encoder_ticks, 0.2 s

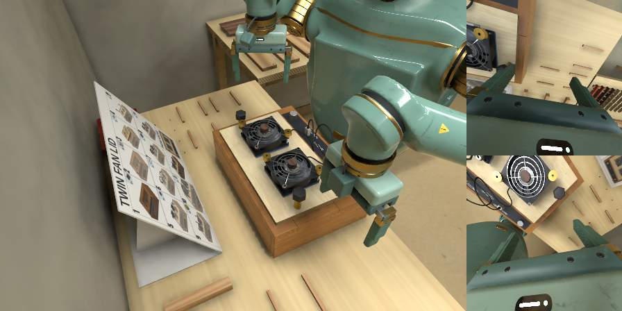R joints 151 41 -111 127 158 -97 67, 347 -153 241, 0 0 -100, 61 -79 0, 110. L joints 109 41 -80 96 147 -133 -94, 514 210 202, 0 0 -100, 33 95 0, 110. Torso joints 270. Base. Camera 843 323 660, -44 -55 -71, -74 67 -6
3768,2514,781,3495,3842,947,2812,110,3291,2515,1138,3137,3721,540,979,110,270,0,0,2048

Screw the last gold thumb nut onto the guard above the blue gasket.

done
